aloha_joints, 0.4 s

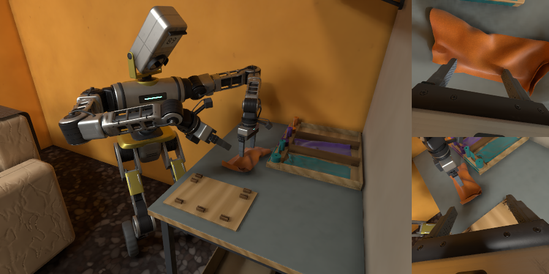R joints 91 17 -80 83 118 -58 -37, 457 116 938, -9 76 -64, 99 12 0, 100. L joints -27 98 17 127 90 -78 67, 315 349 774, -1 0 -100, 45 -89 0, 90. Torso joints 257. Base. Camera 1123 -258 1321, -81 40 -44, 45 89 -1
[-0.467, 1.717, 0.293, 2.217, 1.576, -1.354, 1.169, 0.82, 1.594, 0.302, -1.400, 1.440, 2.062, -1.013, -0.648, 0.90, 0.257, 0.000, 0.000, 0.000]

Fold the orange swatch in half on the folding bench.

[-0.514, 1.727, 0.276, 2.218, 1.538, -1.300, 1.184, 0.82, 1.600, 0.300, -1.397, 1.437, 2.065, -1.018, -0.646, 0.90, 0.254, 0.000, 0.000, -0.001]
